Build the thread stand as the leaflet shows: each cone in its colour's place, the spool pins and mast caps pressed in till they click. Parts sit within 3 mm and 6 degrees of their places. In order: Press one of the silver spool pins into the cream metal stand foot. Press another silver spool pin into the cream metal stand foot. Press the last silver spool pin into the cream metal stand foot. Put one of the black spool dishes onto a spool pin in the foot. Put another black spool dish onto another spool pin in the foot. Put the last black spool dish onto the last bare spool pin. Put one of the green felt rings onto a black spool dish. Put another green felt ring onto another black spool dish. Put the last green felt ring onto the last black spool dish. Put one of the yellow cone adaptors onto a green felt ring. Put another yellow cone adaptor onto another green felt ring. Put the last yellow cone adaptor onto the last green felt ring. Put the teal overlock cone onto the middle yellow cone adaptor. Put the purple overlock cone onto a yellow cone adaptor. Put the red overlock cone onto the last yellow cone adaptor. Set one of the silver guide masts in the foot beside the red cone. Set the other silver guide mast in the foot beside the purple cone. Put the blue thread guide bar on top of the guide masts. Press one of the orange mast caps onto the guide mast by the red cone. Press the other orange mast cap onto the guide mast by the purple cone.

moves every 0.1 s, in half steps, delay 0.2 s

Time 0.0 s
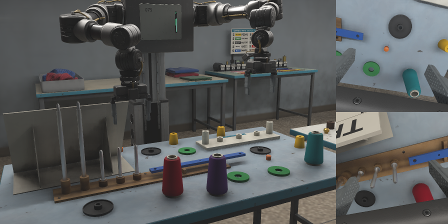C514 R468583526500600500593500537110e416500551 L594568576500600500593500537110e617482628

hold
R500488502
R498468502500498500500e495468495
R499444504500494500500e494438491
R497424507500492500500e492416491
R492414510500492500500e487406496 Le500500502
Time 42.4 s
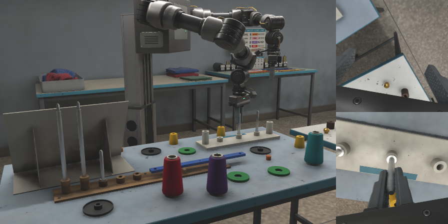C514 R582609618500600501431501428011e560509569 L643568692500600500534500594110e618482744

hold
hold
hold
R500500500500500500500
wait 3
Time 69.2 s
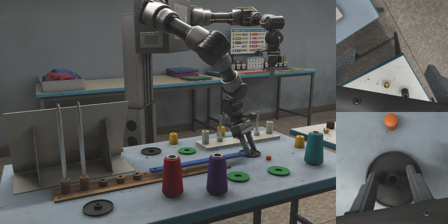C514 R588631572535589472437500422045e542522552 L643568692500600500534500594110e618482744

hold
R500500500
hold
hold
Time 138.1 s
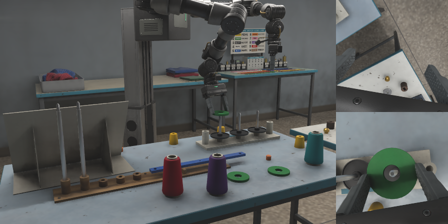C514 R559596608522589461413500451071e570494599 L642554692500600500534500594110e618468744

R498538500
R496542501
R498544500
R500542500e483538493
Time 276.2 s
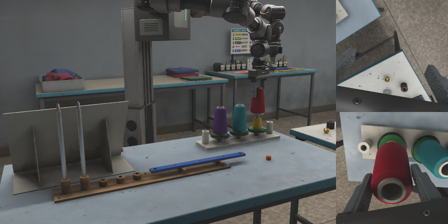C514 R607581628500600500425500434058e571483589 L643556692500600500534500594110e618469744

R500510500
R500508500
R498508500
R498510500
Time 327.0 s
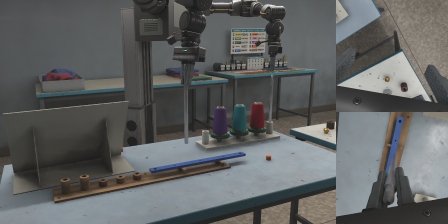C514 R516552533488598486425500566013e480458517 L643556692500600500534500594110e618469744

R569506561500512500500
R571506573500512500500e624480527
R569504579500512500500e622482534
R561502583502512500500e613490541
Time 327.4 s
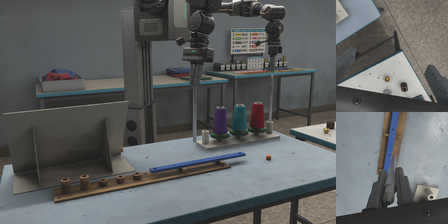C514 R531554547486598486430500572013e504454521 L643556692500600500534500594110e618469744

R556502590502514500500e610494548
R541500594e601496554
R529496598500504500500e595498559
R513498597e586502560
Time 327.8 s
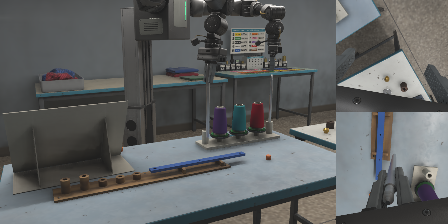C514 R542554563485598488437500577013e528452532 L643556692500600500534500594110e618469744

R499500600e582504565
R487502602e582508573
R480502597e578510578
R484508574e558514565
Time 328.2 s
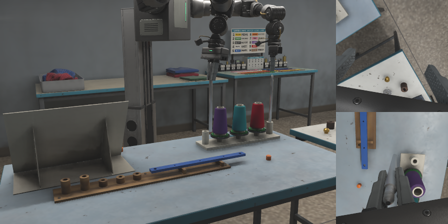C514 R544554585485598487437500578013e547453547 L643556692500600500534500594110e618469744

R492512548
R496508523
hold
R498500498
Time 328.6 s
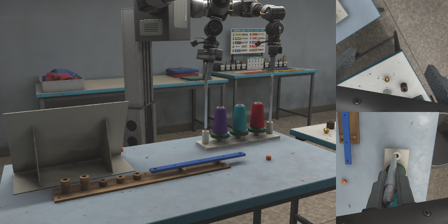C514 R541556599485598487437500578013e556456557 L643556692500600500534500594110e618469744

hold
hold
hold
hold
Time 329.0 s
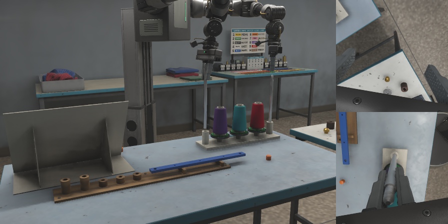C514 R541556599485598488437500578013e556456557 L643556692500600500534500594110e618469744

hold
hold
R500502500
R502506500
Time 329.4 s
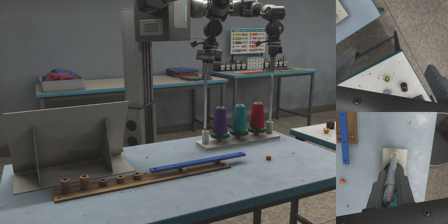C514 R541556599485598488437500578013e556456557 L643556692500600500534500594110e618469744

R502510500
R502510500
R500510500
R500512500
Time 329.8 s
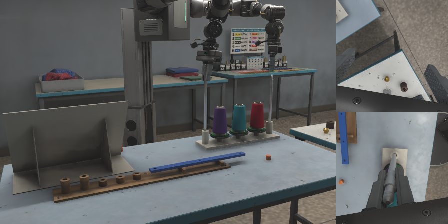C514 R541558599485598488437500578013e557458557 L643556692500600500534500594110e618469744

R500512500
R500512500
R498510500
R498510498
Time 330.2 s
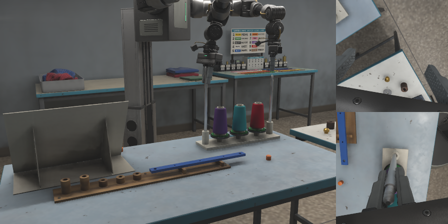C514 R541561599485598488437500578013e557460557 L643556692500600500534500594110e618469744

R500510498
R500510500
R500512500
R500512500
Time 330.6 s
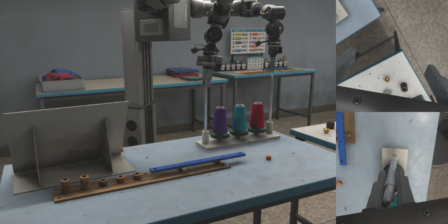C514 R541563599485598488437500578013e557463557 L643556692500600500534500594110e618469744

R500510500
R498508500
R500508500
R500510500
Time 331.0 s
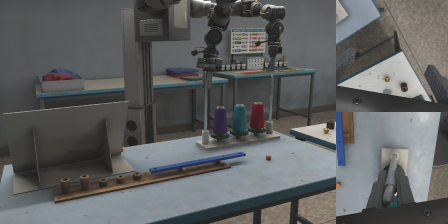C514 R541566599485598488437500578013e557465557 L643556692500600500534500594110e618469744

R500512500
R500512502
R500510502
R500510502
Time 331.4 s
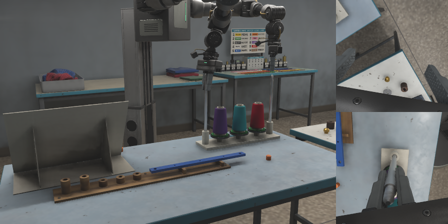C514 R541569599485598488437500578013e558468557 L643556692500600500534500594110e618469744

R500510500
R500510500
R500510500
R500510500
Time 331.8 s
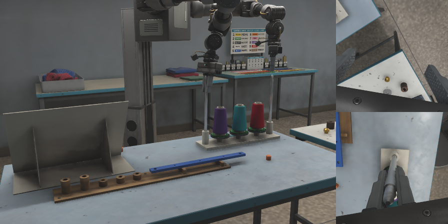C514 R541571600485598488437500578013e558470558 L643556692500600500534500594110e618469744

R500510500
R500510500
R498510500
R498510498
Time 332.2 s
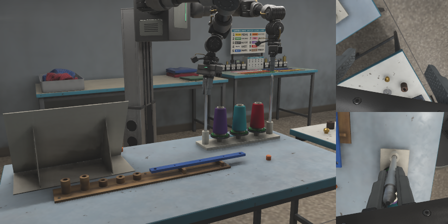C514 R541573600485598488437500578013e558472558 L643556692500600500534500594110e618469744

R498512498
R500512500
R500500500
hold
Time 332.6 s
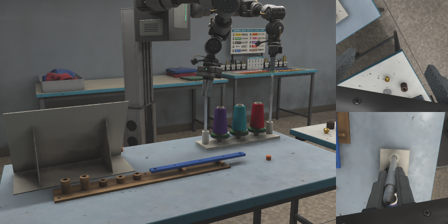C514 R541574600485598488437500578013e558474557 L642556692500600500534500594110e618469744

hold
hold
hold
hold
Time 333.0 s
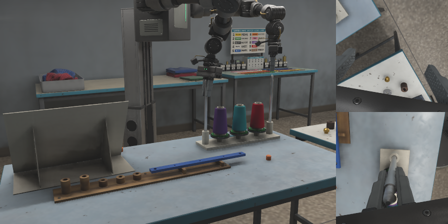C514 R541574599485598488437500578013e557474557 L643556692500600500534500594110e618469744

R500500500500500500535
hold
hold
hold
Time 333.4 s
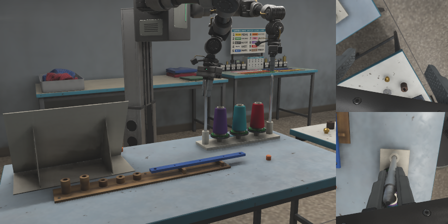C514 R541574599485598488437500578019e557474557 L643556692500600500534500594110e618469744

hold
hold
hold
hold
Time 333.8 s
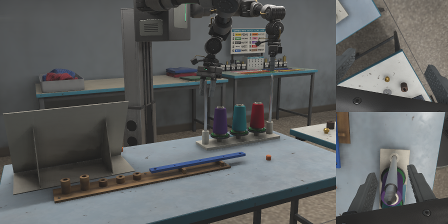C514 R541574599485598488437500578048e557474557 L643556692500600500534500594110e618469744

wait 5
R486488490
R472476478
R459470460
R454468443502502498500
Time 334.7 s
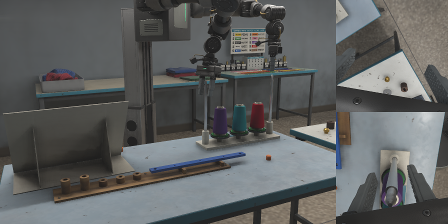C514 R539572597485598488437500578048e556472555 L643556692500600500534500594110e618469744

R467482429503504495500
R482502420503508495500
R489518415503508495500
R492526418503508495500
